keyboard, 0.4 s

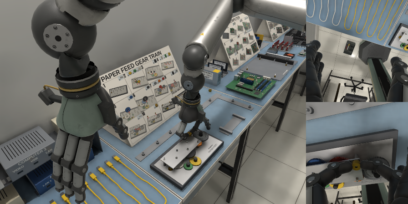R 109 571 631, 0 100 0, 75 0 66, 11, tips 0 -17 129, 23 93 137, 0 12 131, -23 86 140. L -115 305 286, 0 100 0, 49 0 87, 126, tips 0 76 145, 23 -74 147, 0 -74 147, -23 -74 147. Base. Camera 1426, -3 55 84, 100 5 0

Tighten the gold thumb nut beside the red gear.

R> w1 e5 z2 thumb 0 -3 1 middle 0 5 2
